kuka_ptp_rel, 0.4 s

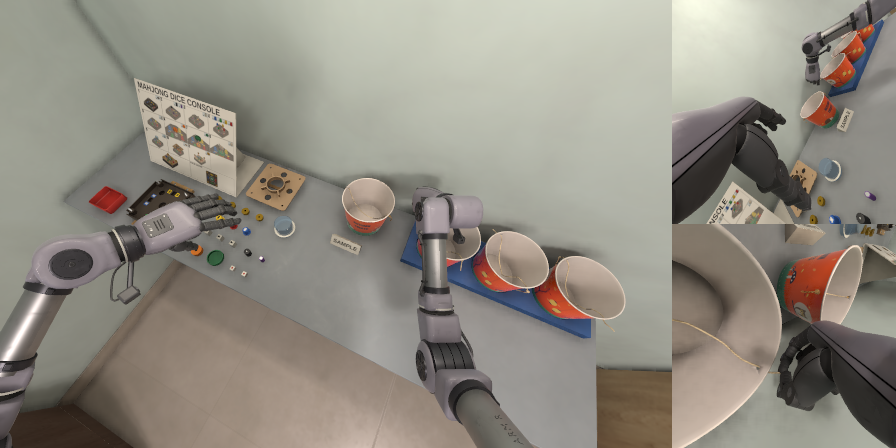R joints 25 -2 88 2 -71 -98, 650 -297 943, 61 -55 -57, 29 83 -48, 0, tips 14 42 109, 21 50 110, 5 45 64, -12 42 57, -28 40 52. L joints 3 58 110 -86 51 124, 469 270 1096, 42 -19 -89, -43 82 -38, 96, tips 15 12 123, 26 -105 124, 5 -106 125, -16 -106 122, -39 -101 104. Torso joints 501. Base. Head 0 62. Camera 224 0 1596, 47 0 -88, 0 -100 0

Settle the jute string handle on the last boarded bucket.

R: PTP_REL {A1 -0.25, A2 -0.42, A3 -0.09, A4 -0.43, A5 0.86, A6 -0.03}
R: SET_thumb({thumb_x -0.2, thumb_y -6.3, thumb_z 1.0})
R: SET_index({index_x 0.5, index_y 6.6, index_z 1.5})
R: SET_middle({middle_x 0.0, middle_y -0.5, middle_z 4.1})
R: SET_ring({ring_x -0.2, ring_y 0.3, ring_z 3.0})
R: SET_little({little_x -0.4, little_y -0.3, little_z 2.3})
